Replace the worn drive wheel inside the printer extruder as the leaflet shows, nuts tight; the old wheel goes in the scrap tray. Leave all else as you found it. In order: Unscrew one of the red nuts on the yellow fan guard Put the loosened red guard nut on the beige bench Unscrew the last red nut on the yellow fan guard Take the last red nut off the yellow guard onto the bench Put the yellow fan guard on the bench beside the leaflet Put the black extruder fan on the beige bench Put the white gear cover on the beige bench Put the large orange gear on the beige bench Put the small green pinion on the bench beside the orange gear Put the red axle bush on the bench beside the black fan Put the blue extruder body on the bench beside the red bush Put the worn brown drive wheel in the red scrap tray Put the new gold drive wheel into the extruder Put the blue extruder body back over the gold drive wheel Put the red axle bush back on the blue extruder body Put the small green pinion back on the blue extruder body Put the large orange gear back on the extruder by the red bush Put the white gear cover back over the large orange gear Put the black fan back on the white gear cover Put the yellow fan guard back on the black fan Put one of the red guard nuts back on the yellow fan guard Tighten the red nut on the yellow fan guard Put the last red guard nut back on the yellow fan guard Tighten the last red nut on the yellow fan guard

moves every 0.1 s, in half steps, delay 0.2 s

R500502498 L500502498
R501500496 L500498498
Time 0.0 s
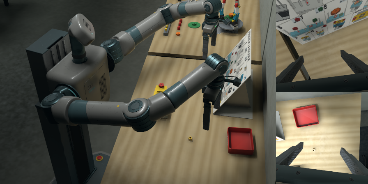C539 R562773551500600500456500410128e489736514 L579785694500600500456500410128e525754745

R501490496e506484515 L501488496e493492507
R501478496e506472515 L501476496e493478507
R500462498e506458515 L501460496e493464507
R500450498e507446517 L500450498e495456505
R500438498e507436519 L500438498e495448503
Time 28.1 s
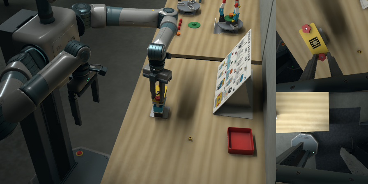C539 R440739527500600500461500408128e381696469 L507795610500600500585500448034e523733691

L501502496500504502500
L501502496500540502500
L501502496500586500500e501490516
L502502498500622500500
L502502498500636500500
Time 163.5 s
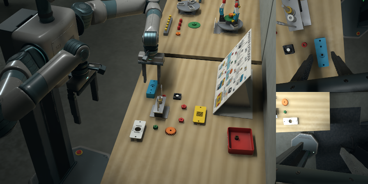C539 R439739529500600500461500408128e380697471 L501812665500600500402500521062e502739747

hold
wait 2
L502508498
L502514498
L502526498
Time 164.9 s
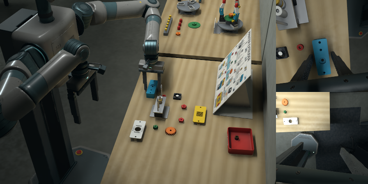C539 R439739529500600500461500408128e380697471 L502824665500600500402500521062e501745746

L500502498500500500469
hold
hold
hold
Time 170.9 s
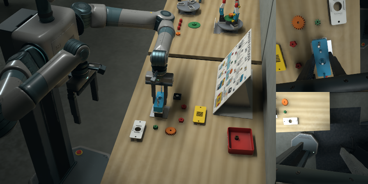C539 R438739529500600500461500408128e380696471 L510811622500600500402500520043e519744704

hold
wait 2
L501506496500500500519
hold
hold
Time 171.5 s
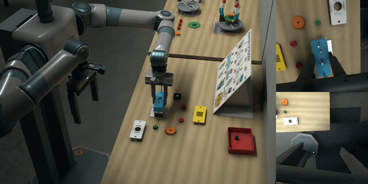C539 R439739529500600500461500408128e380696471 L510811622500600500402500520043e519744704

hold
L500494498
L500484498
L502462498
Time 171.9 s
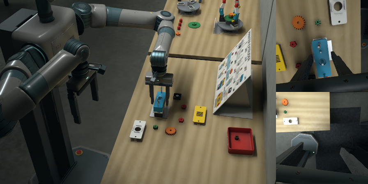C539 R439739529500600500461500408128e380696471 L510812622500600500402500520062e519744704

L502438498
L502412498
L502394500e509434508
L506398520502500500480e504434531
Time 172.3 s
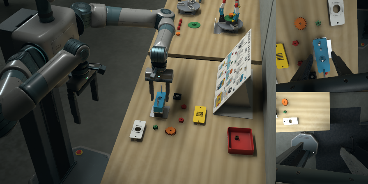C539 R439739529500600500461500408128e380696471 L510804622501600500402501520062e520741704

L513424554e492446566
L520458588
L524490609
L523516611500500502500
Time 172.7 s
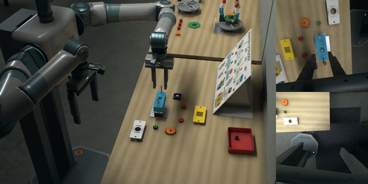C539 R438739529500600500461500408128e380696471 L511789627501600500402501520042e521731707

L520542598
L517562575
L512578550
L508588528
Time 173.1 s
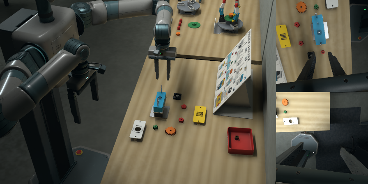C539 R439739529500600500461500408128e380697471 L515791646500600499402500520042e515731726

L503594513
L501594504
L502592500
L500582498
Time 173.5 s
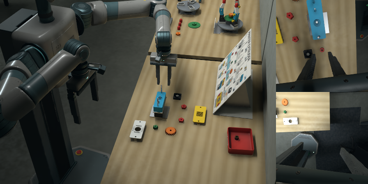C539 R438739529500600500461500408128e380697471 L516806651500600500402500520042e511737733

L500564498e490520510
L501540496
hold
hold
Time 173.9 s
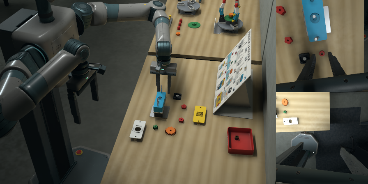C539 R439739529500600500461500408128e380697471 L516818651500600500402500520042e509744733

L500504498
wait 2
L500506498
L500512498
L502522498
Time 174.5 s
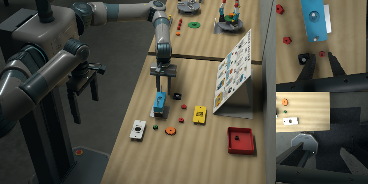C539 R438739529500600500461500408128e380697471 L516820651500600500402500520042e509744733

L502528498
L502526498
L501520496
L501512496
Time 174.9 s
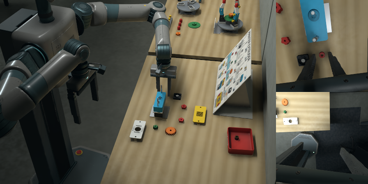C539 R438739529500600500461500408128e380697471 L516822651500600500402500520042e509745733

L501508496
hold
hold
L500502498500500500467
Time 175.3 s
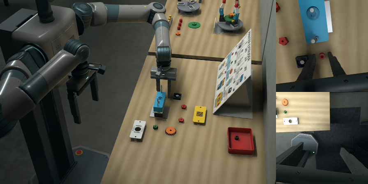C539 R438739529500600500461500408128e380697471 L516825651500600500402500520042e509747733

hold
hold
hold
hold
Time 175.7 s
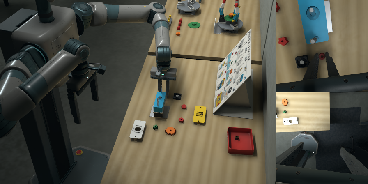C539 R439739529500600500461500408128e380697471 L516826651500600500402500520021e509747733

hold
L502488498
L502472498
L501444496
L499422496
L501402496
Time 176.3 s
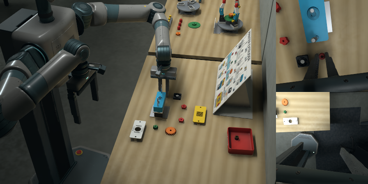C539 R439739529500600500461500408128e380697471 L516825651500600500402500520021e509746733

L501394496
L499392494
L499392487
L495398468e517450477
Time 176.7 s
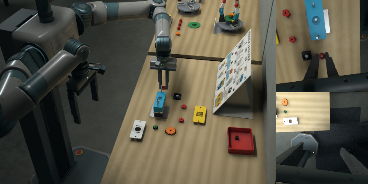C539 R438739529500600500461500408128e380697471 L516811651500600499402501520021e510739734

L489410445e526454454
L484432413e536464426
L479458389
L478488383502502500500
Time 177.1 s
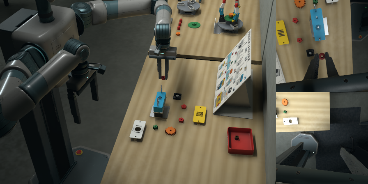C539 R438739529500600500461500408128e380697471 L515791647500600500402500520021e513731729

L479516389
L486550423
L493572458498500500500
L499574485
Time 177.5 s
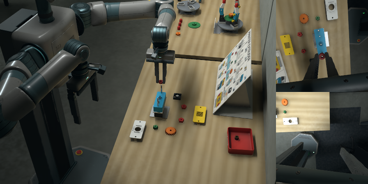C539 R439739529500600500461500408128e380697471 L512786629500600501402500521021e520729710

L501556496
L500534498
hold
hold
